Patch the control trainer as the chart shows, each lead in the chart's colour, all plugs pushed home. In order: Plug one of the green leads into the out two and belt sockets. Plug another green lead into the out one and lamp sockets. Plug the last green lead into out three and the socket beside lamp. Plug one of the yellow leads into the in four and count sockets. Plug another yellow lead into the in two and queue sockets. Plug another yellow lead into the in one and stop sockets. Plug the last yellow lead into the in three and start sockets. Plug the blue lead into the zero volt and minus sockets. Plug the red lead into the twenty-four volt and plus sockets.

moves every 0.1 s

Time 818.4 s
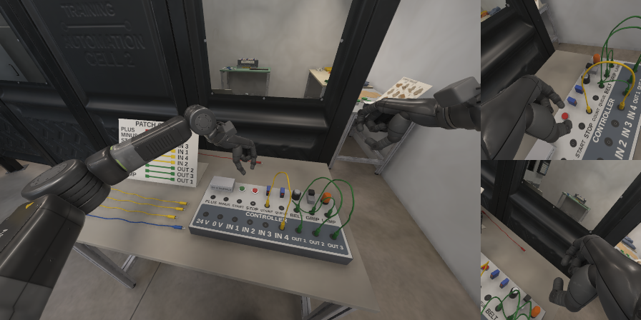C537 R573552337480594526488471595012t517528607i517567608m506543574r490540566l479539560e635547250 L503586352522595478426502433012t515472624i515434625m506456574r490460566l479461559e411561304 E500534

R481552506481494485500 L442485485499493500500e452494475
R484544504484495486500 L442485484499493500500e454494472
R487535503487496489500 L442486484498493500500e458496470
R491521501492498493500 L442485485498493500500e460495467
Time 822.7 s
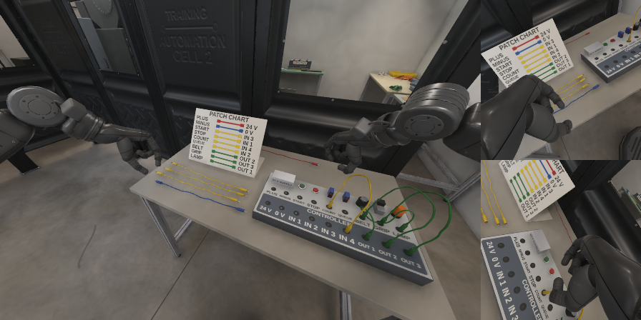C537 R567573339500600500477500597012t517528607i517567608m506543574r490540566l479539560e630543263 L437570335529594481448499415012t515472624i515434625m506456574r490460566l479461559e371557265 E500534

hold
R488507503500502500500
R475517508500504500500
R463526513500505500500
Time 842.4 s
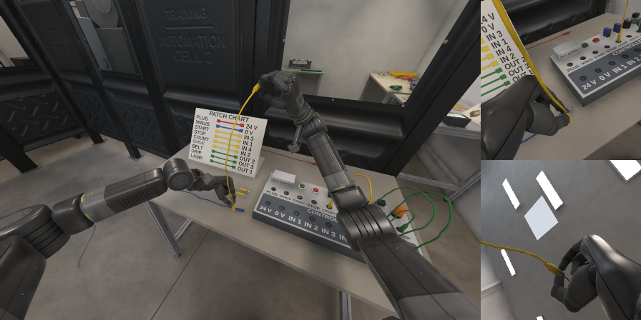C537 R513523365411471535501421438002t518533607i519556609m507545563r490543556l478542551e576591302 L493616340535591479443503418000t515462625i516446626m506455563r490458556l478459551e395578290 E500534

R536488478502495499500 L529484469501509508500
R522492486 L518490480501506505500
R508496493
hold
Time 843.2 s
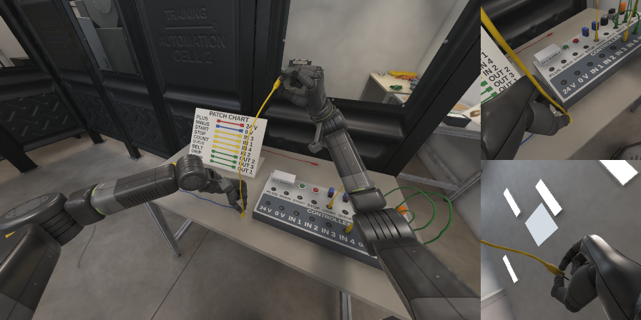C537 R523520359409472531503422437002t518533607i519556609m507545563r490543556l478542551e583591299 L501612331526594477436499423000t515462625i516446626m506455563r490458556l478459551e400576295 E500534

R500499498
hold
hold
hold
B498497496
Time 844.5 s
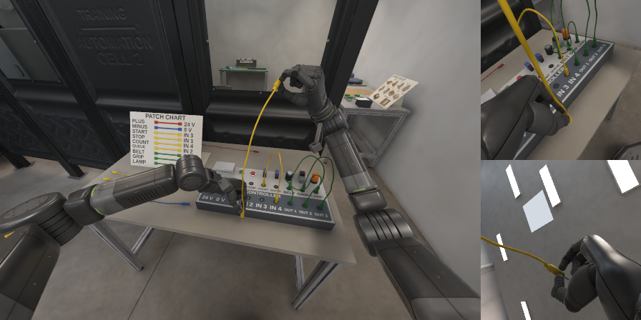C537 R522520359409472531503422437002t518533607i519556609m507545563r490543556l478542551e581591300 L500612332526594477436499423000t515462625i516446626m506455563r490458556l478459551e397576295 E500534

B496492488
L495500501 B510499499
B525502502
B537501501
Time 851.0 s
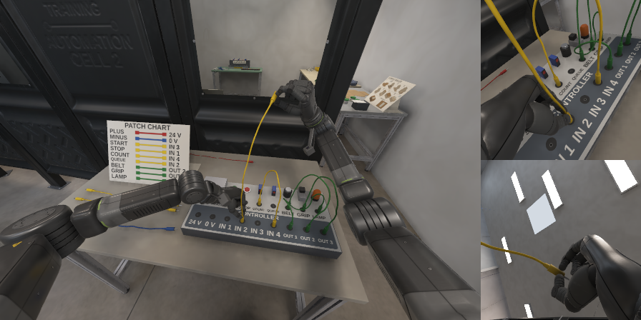C537 R523530366406473522506425434002t517533607i519556609m507545563r490543556l478542551e577586304 L500624334528594481437504422000t516462625i516446626m506455563r490457556l478458551e399582292 E500534

L500505498499502502500t500485495i502514495m500500501l500501500
L500500499499504502500t500495498i501504498m500502503r500502504l501502503
L500499499499505501500t499506499i499492499m500500506r500503508l501502506
R500499499499500499500 L499498500t499510500i499489499m500501506r500502506l501502507
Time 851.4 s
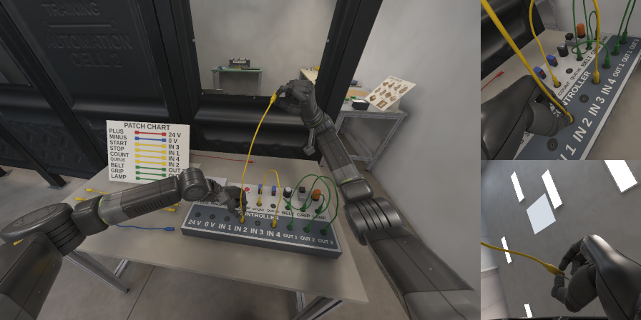C537 R523530366406473522506425434002t517533607i519556609m507545563r490543556l478542551e577586303 L500623333526594479433502425000t516464624i516443625m506456567r490460561l479460555e399582292 E500534

R500503497494502495500 L491488502500499500500t499511500i499488499m500500505
R500508496489504491500 L480476503500495500500t500507500i499492500m500500502r500500502
R500512496484505488500 L465469502i499497500m500500502r500500502l500500502e474480487
R500512496482505486500 L456468499501498500500m500500502r500500502e468478480
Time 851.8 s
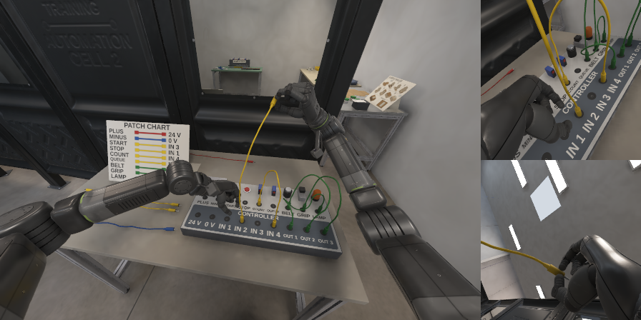C537 R523533365405485529496417444002t517533607i519556609m507545563r490543556l478542551e584589300 L493617334527594480437502423013t515473624i515433625m506456571r490460564l479461559e394577290 E500534

R499514497481505486500 L453466498503501500500i500501500m500500502r500500502e467478476
R498515497481505486500 L458462498506504500500m500500502
R497518497480504487500 L475456502512508501500t500499500m500500502
R498517496479502488500 L493449506518512502500
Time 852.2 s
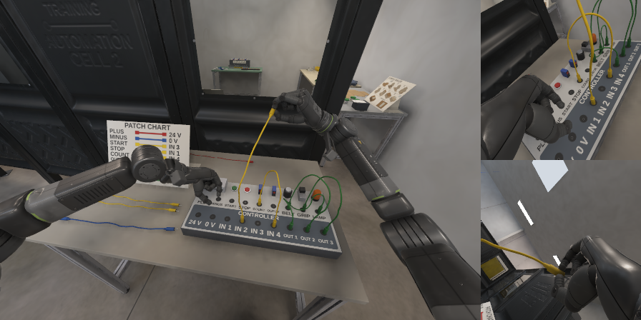C537 R522542365408515535474408471002t517533607i519556609m507545563r490543556l478542551e597588294 L478600335526596490432510428012t515473624i515434625m506457573r490460566l478461560e383570282 E500534

R498518495478501488500 L511446509523514502500
R498519495478500489500 L521448510524515502500
R496520495477500490500 L527450511525516502500
R495521494477499491500 L529450511525516502500e518484520
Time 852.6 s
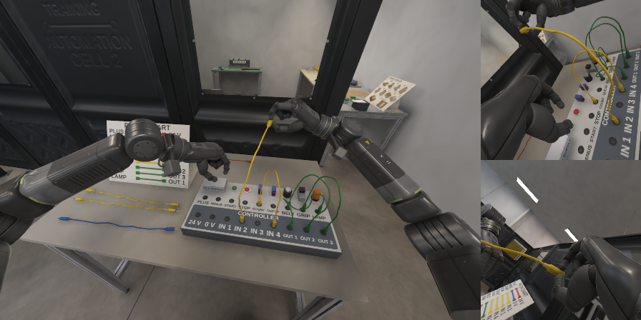C537 R521549363411535528462408496002t517533607i519556609m507545563r490543556l478542551e605583290 L484583340523597513420526446011t515472624i515434625m506457574r490460566l478461560e386564286 E500534

R494521494477498492500 L529452510525515501500e518483518
R494522493477498493500 L530452510524515501500
R493522493477497494500 L531454510524515501500
R493524493477497494500 L533458509524515501500
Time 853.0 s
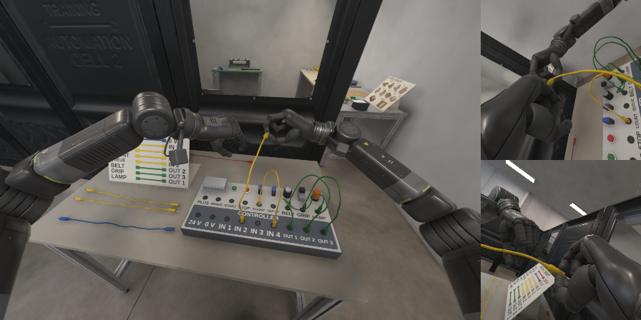C537 R518560360415551510452416525002t517533607i519556609m507545563r490543556l478542551e609578289 L497562346527587541410538478011t515472624i515434625m506457574r490460566l478461560e394558294 E500534

R493523493477496495500 L535475507523514501500
R493524492476496495500 L537494504520512501500
R492524492476496496500 L529513500513508500500
R492523492477497496500 L519520498
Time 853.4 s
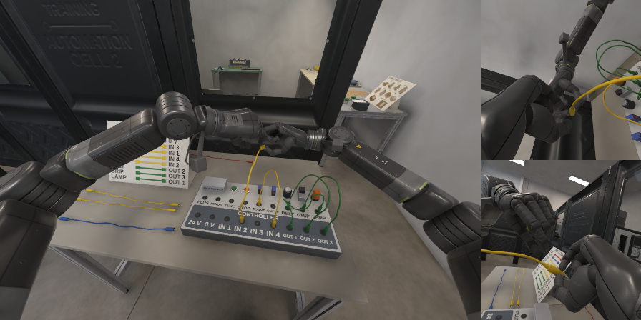C537 R516570357418556488446431548002t517533607i519556609m507545563r490543556l478542551e609574289 L510561348532577555408539500011t515472624i515434625m506457574r490460566l478461560e402559299 E500534

R492521493480497497500 L508515497
R493517494484497497500
R496510496491498498500
hold
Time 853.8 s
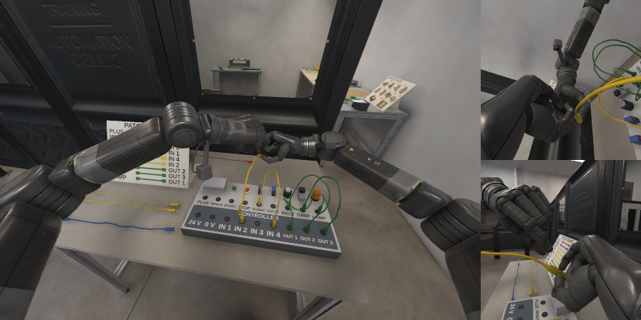C537 R514576355420555475442442558002t517533607i519556609m507545563r490543556l478542551e609573290 L511564348533576556408540500011t515472624i515434625m506457574r490460566l478461560e404561300 E500534

hold
hold
L498506501500504497500t500501500i500499500
L497513502500507495500t500496499i500504499r500500499l501500499
L498518501500508494500t500499500i500501500r499500500l501500500
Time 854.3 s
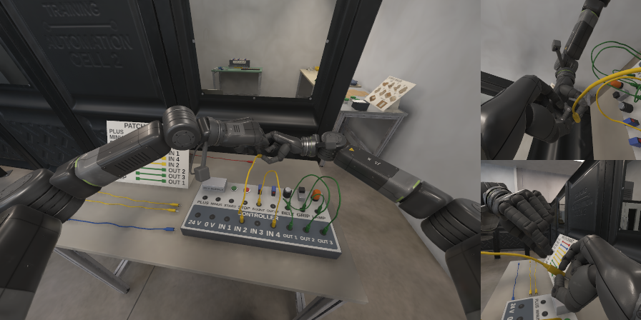C537 R514576355420555475442442558002t517533607i519556609m507545563r490543556l478542551e609573291 L511566348537576554409542504011t515472624i515434625m506457574r490460566l479461560e402564299 E500534

L500516499501506495500t500499500r499500500
L502511498t500495499i501505499m500500498r500500499l500500499e499509498
L501504498t500500501i500500501m500500501r500500501l500501500e499502499
Lt500499500i500501500m500500501r501500500l500500499e500498500
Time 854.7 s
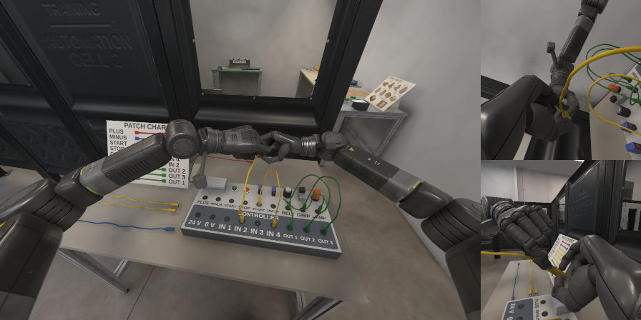C537 R514576355421555475442442558002t517533607i519556609m507545563r490543556l478542551e609573290 L512571348544573552412546509006t515468623i516437624m506457573r490460565l479461559e401568298 E500534

Lt500495499i500505499m500500499r500500499l500500499
Lt500501500i499500500m499500500r500500501l500499500
Lr500500501l500500501
Lt500503501m500500501r500500501
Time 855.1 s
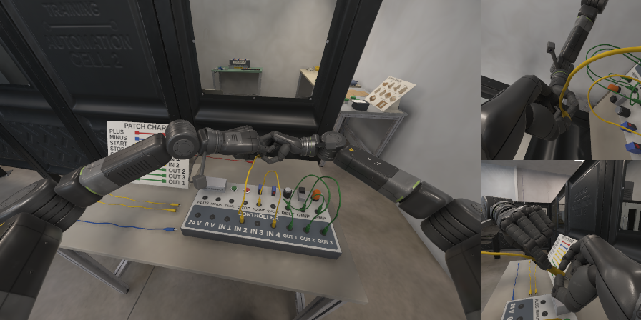C537 R514576355421555475442442558002t517533607i519556609m507545563r490543556l478542551e609573290 L512571348543573552412546509004t515467623i515439625m506457573r490460566l478461559e401568298 E500534

L501498499t500498501i501503501
L502497498500501500500
L502497498t500495500i501505500
Lt500495500i501507500
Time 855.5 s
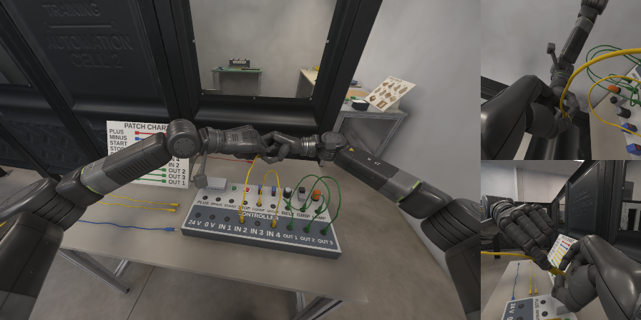C537 R514576355421555475442442558002t517533607i519556609m507545563r490543556l478542551e609573290 L512570348544573552412546510003t515466625i516440626m506457574r490460566l478461560e402568298 E500534

Lt500495500i500506500
Lt499496500i500506500
Lt500498499i500504498
Lt500494498i501508497m500500499r500500498l501500499
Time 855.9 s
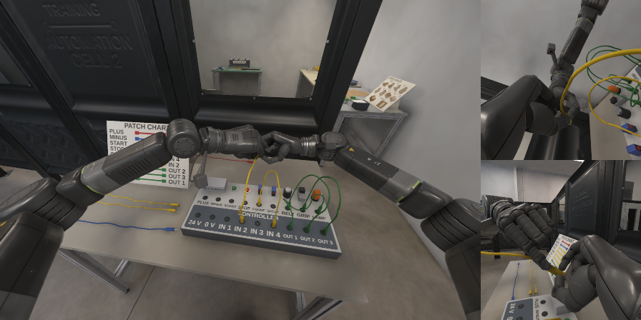C537 R514576355420555475442442558002t517534607i519556609m507545563r490543556l478542551e609573290 L512570348544573552412546510000t515464625i516445627m506457574r490460566l478461560e402568298 E500534

Lt501487496i502514495m500500497r500500497l501500497
Lt501486496i502515495
Lm500500497r500500497l501500497
Rt501512493i502490495 Lm500500497r500500497l501500497
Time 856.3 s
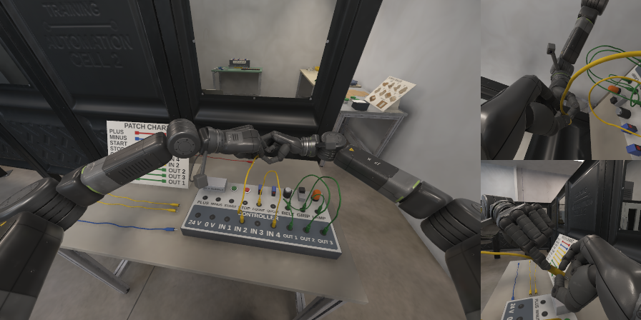C537 R514576355421555475442442558002t517534607i519556609m507545563r490543556l478542551e609573290 L512570348544573552412546510000t515463625i516446626m506457571r490460563l479461557e402568298 E500534

R499499499500501501500t500503499i500497499 Lm500500497
R500499498501502503500t500499500i500501500 Lm500500497r500500497l500500498
R500499498501503504500t500498500 Lm500500497r500500497l500500498
R504497500t500497500i500503500 L500499499
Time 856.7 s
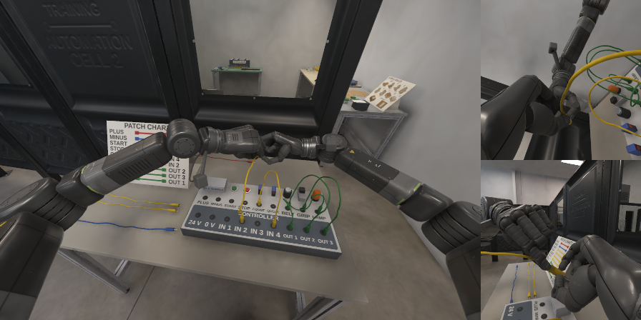C537 R514576355418553477445440558003t517533607i519556609m507545563r490543556l478542551e609575289 L512570348544573552412546510000t515463625i516446626m506457567r490460560l479461554e402568298 E500534

R514491505501500500500t500497500i499503500 Lm500500497r500499498l500499498
R527484512502501498500t500494500i499509500m500499503r500498502l500499502 L501494499498499500500
R538478516504505501500i499508499m500500506r500497504l500499503 L505480500493497501500
R545477518507510506500t500498499m500500506r500498507l501497504 L510467501487495502500m500499498r499499499l500499499
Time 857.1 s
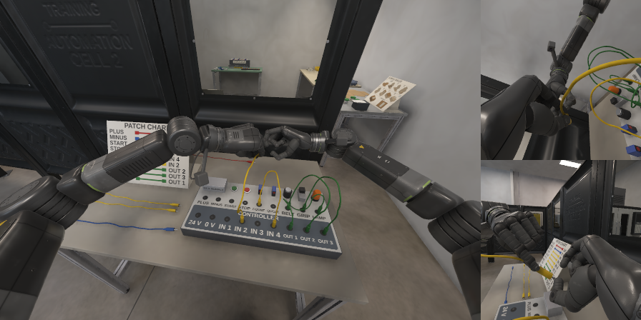C537 R523571359418554481447439558012t517527607i518564609m507544566r490541558l478541552e612572288 L513568348543575550411546507000t515463625i516447626m506456564r491460558l479460552e403566299 E500534

R549476518511514511500m500500506l501499505 L516462502480492504500
R549476519513517512500m500499505r500500503 L519467502475490505500
R547476518514520513500m500499504r500500502l501500503 L520476502473489505500m500499499r500499499l500499499
R545475517514521512500r500500502l500500502 L519487503473490505500
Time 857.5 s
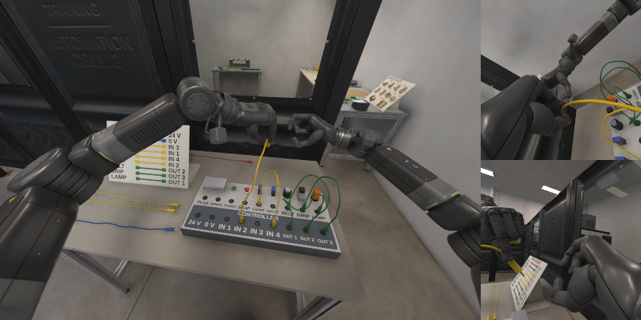C537 R541562368409541507470423556012t517527606i517566608m507543573r490541563l479539557e617576281 L519557349534590529410539483000t515463625i516447626m506455563r490459557l478459551e415553305 E500534

R543472516513523511500 L518497503473490505500e536477510
R539467515512524510500r500500502l500500502 L517508503474490505500r500498499
R535463513510526509500 L516524503475490505500
R527459509508526508500 L515539503478491504500
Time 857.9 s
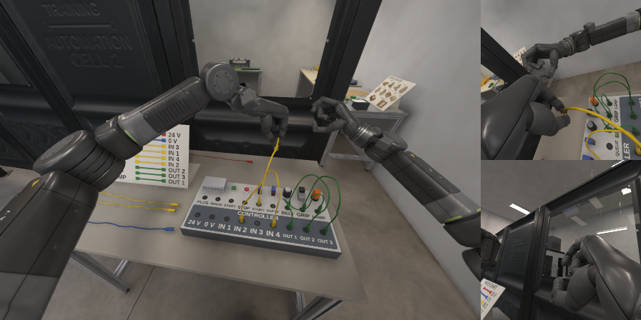C537 R557549375413525542498412548012t517527606i517566608m507543574r490541566l478539560e620581274 L526560349526597499411523460000t515463625i516447626m506455562r490457556l478458551e427547309 E500534

R515454506505527507500 L511551502484493503500
R500451501502527507500 L507557501489495502500e508526503
R481452493496527505500 L504557501492497501500e504527501
R469459484491525503500 L503557501494497501500
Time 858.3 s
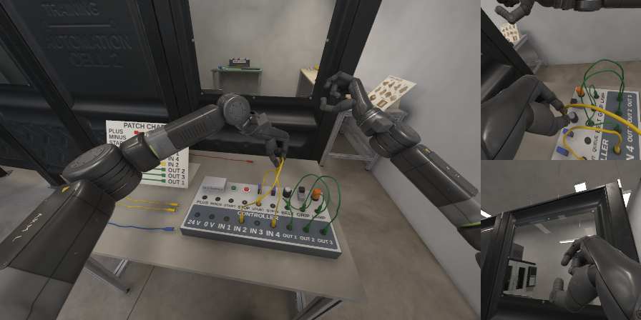C537 R560532378431517570522412543012t517527606i517566608m507543574r490541566l478539560e622577272 L530580349523596483414512450000t515463625i516447626m506455562r490457556l478458551e431556310 E500534

R463474476486522498500 L503558500494497501500
R465494472482519493500e501452508 L503558499495498501500
R472511473480515489500 L502557499496499501500
R480519475480511487500 L501552499498499501500
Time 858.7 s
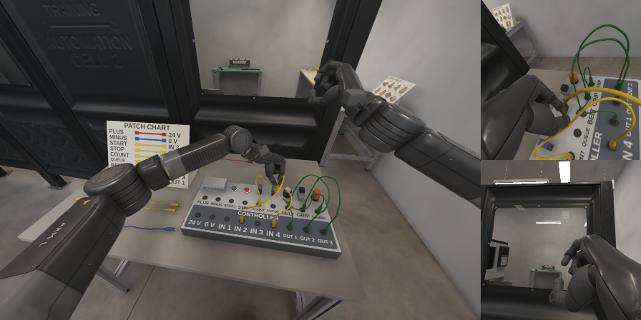C537 R548528369452536580529420553012t517527606i517566608m507543574r490541566l478539560e624559275 L532603350522595476415506447000t515463625i516447626m506455562r490457556l478458551e433569309 E500534

R487521480483508487500 L500544499499499500500
R492515485488505490500 L500530500
R495508492493502494500 L499515499e501506499
hold
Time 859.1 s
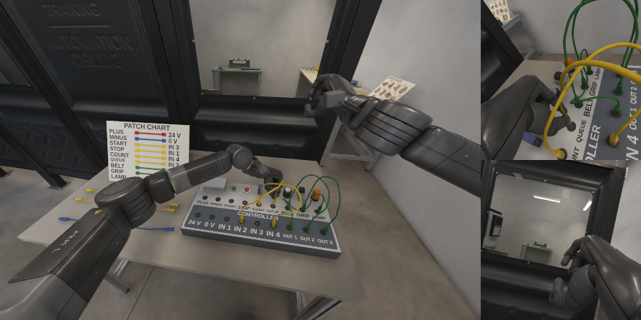C537 R545536363465556575523427565012t517527606i517566608m507543574r490541566l478539560e623554277 L532617350522594475416506446000t515463625i516447626m506455562r490457556l478458551e434576308 E500534

hold
hold
hold
hold
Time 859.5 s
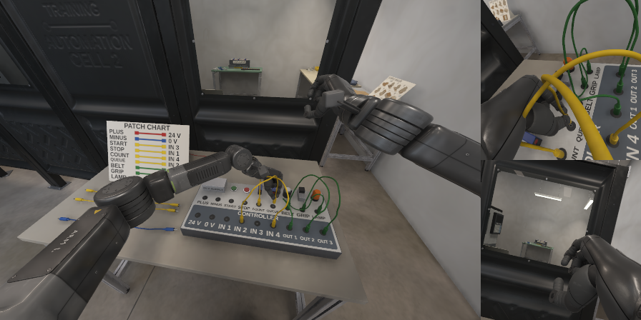C537 R545536363465556575523428565012t517527606i517566608m507543574r490541566l478539560e623554277 L532617350522594475416506446000t515463625i516447626m506455562r490457556l478458551e434575308 E500534

R498498499 L498498499
L498497499
R498498499
hold
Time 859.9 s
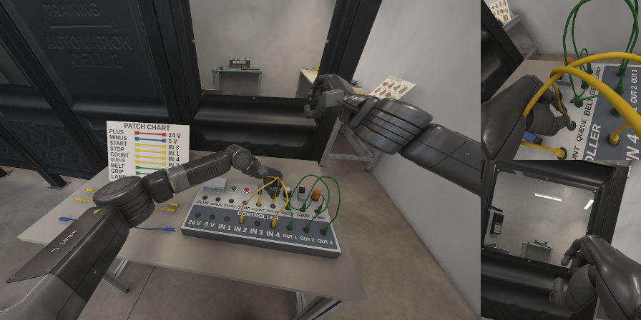C537 R545536363465556575523428565012t517527606i517566608m507543574r490541566l478539560e623554277 L532617350522594475416506446000t515463625i516447626m506455562r490457556l478458551e434575308 E500534

L499499499
hold
L499500499
L500502499
L500505499
L500506499
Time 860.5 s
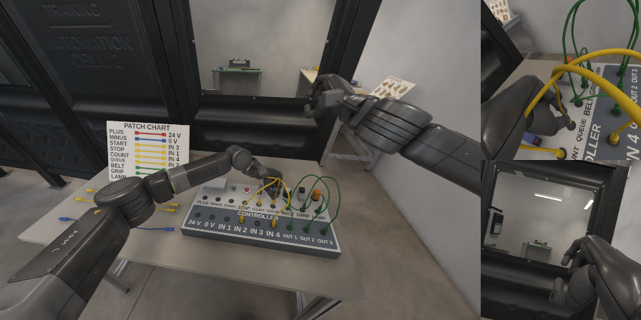C537 R545535363465556575523428565012t517527606i517566608m507543574r490541566l478539560e623554277 L532618350522594475416506446000t515463625i516447626m506455562r490457556l478458551e434576308 E500534

L499506499
L499505499
L499505499
L499505499
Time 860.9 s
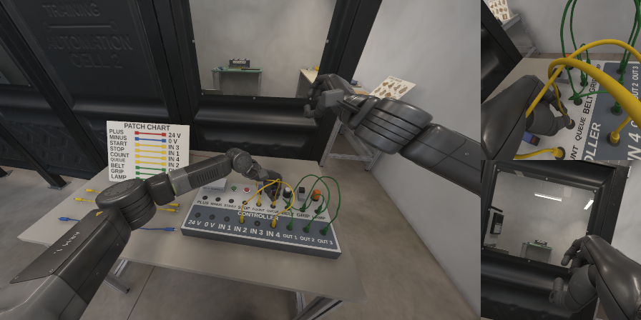C537 R545535363465556575523428565012t517527606i517566608m507543574r490541566l478539560e623554277 L532620350522594475416506446000t515463625i516447626m506455562r490457556l478458551e434577308 E500534

L499505499
hold
hold
R499499499
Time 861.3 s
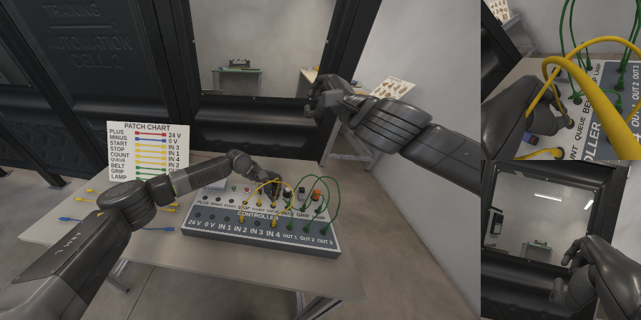C537 R545535363465556575523428565012t517527606i517566608m507543574r490541566l478539560e623554278 L532621350523594476416506446000t515463625i516447626m506455562r490457556l478458551e434578308 E500534

hold
Lt501486495
L498504499t502484495i503516494
L498506498t502484494
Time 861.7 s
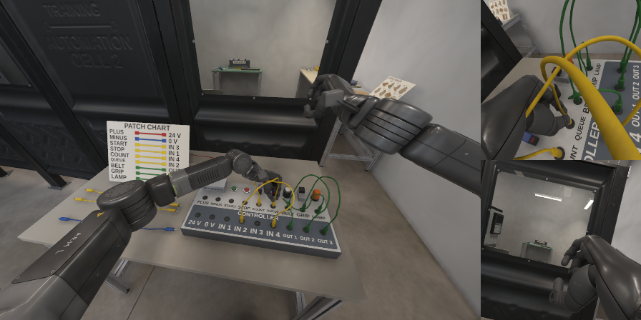C537 R545536363465556575523428565012t517527606i517566608m507543574r490541566l478539560e623554278 L532622350522594475416506446000t515463625i516446626m506455562r490457556l478458551e434578308 E500534

L497509498
L498509498
L497511499i502517493
L498513499499500501500
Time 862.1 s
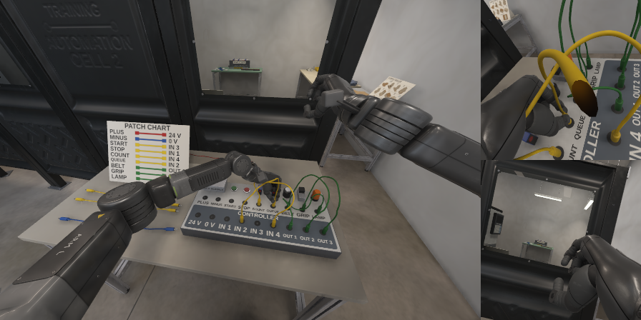C537 R545535363465556575523428565012t517527606i517566608m507543574r490541566l478539560e623554278 L532623350523594476416507446000t515462624i516446626m506455562r490457556l478458551e434579308 E500534

L497514498
L498513498
hold
L498511498
hold
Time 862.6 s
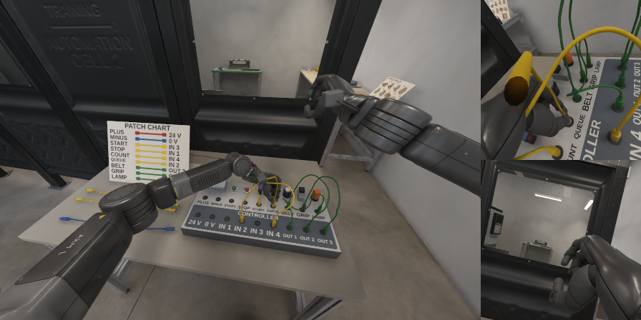C537 R545535363465556575523428565012t517527606i517566608m507543574r490541566l478539560e623554278 L532624350523594475416506446000t516463624i516447626m506455562r490457556l478458551e435580308 E500534

hold
R504508495494498496500 L498505499500502501500t501485495i503515494m500500501
R510517489488496492500 L499500499500504501500t500492497i501507497m500500502r500501502l501501502
R516526483482494488500 L500499499500505501500t500503499i500495499m500501506r500503505l501502505
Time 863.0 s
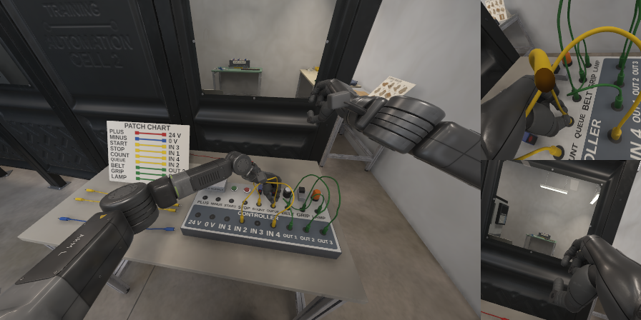C537 R548540360467566568516433573012t517527606i517566608m507543574r490541566l478539560e624553275 L532624350522594475414506449000t516463624i517446626m506455564r490457557l478459551e435580307 E500534

R518530479479493486500 L500497500500504500500t499509500i498488499m500503509r500502507l501503507
R519532477477492485500 L496485504500500500500t499509500i498487499m500501506l500502507
R518533477476492484500 L492469509500495500500t499509500i498490500r500500503e494481505
R518534478476492484500 L490451512t500506500i499497500m500500502r500500502l500500502e494471507
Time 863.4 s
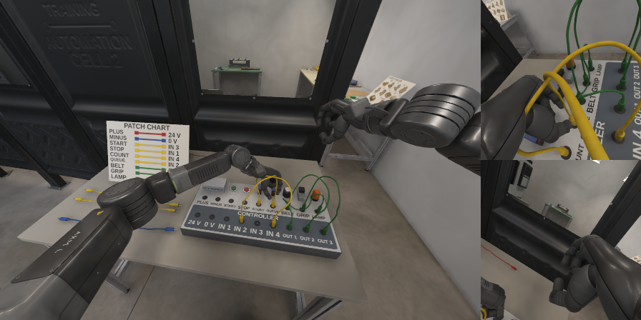C537 R556554351477588541496457590012t517527606i517566608m507543574r490541566l478539560e628551267 L530616352522594475415505447013t515473624i515434625m507456571r490459563l478461559e435577308 E500534

R517534478476492484500 L491443511m500500502r500500502e497468506
R518534479476492485500 L494438509r500500502
R518533479478492485500 L495438506t500498500m500500502
R515529482481493487500 L496437504r500501501
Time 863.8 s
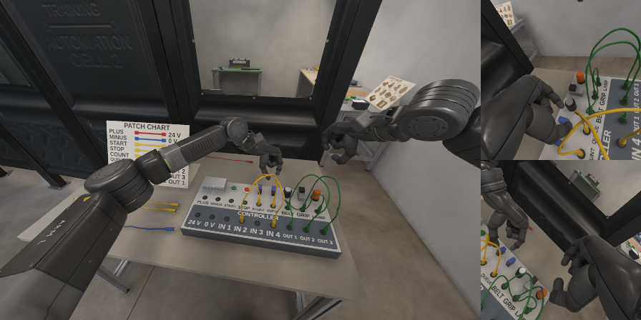C537 R564568342493599511481488597012t517527606i517566608m507543574r490541566l478539560e629550266 L528593356522594475416505447014t515474624i515434625m507457573r490459565l479461559e435565310 E500534

R511522486485495490500 L495437502r500501501
R505512492491498494500 L490439499500499500500e499466500
L481445495499497500500e487468497
L464459491499495500500
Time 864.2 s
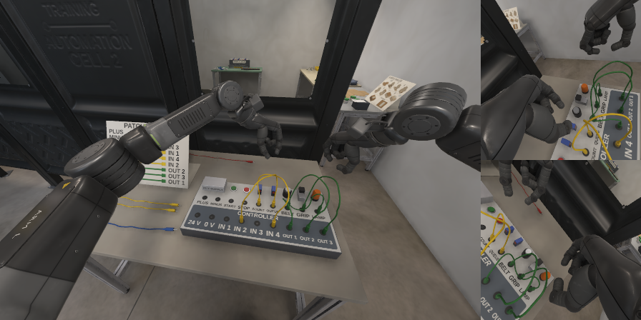C537 R566573339500600500477500597012t517527606i517566608m507543574r490541566l478539560e628550267 L525574356522594475416505445012t515473624i515434625m507457574r490460566l479461559e433552310 E500534

L449476487499493501500
L440491486499492501500
L439497486499491501500
L439501485499491501500e444504477
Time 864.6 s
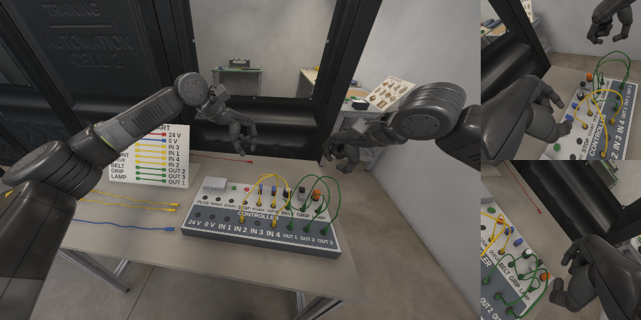C537 R566573339500600500477500597012t517527606i517566608m507543574r490541566l478539560e629550267 L505567351524594477423504437012t515473624i515434625m507457574r490460566l479461559e414551305 E500534

Re501497498 L439502485498492501500e447504474
L438502484498492501500e450504471
L438502485498492501500e453505468
L438502485499491501500
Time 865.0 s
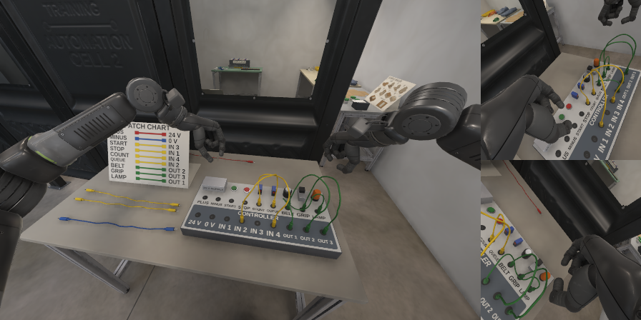C537 R567573339500600501477500597012t517527606i517566608m507543574r490541566l478539560e629549266 L478569345526594478432502427012t515473624i515434625m507457574r490460566l479461559e394552294 E500534

L439502486499492500500
L440501485499492501500
L439502485498492501500
L440501485498492501500
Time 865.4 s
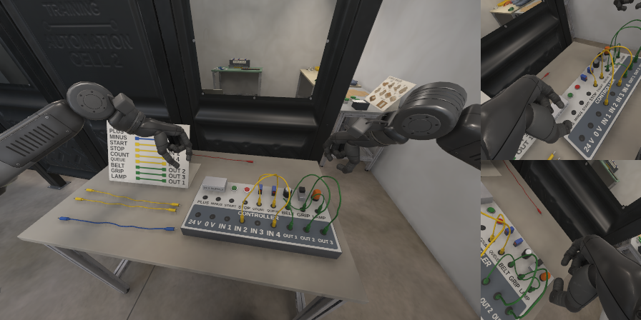C537 R567573339500600500477500597012t517527606i517566608m507543574r490541566l478539560e629549267 L455569339528594480441501420012t515473624i515434625m507457574r490460566l479461559e379555279 E500534

L442502486498492501500e472500458
L450501487499493501500
L462500490499494501500
L479500494
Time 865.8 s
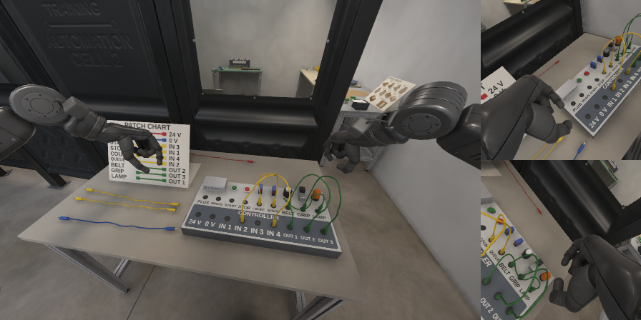C537 R567572339500600501477500597012t517527606i517566608m507543574r490541566l478539560e629549267 L437570335529594481448499414012t515473624i515434625m507457574r490460566l479461559e371555265 E500534

L492500498
hold
hold
hold
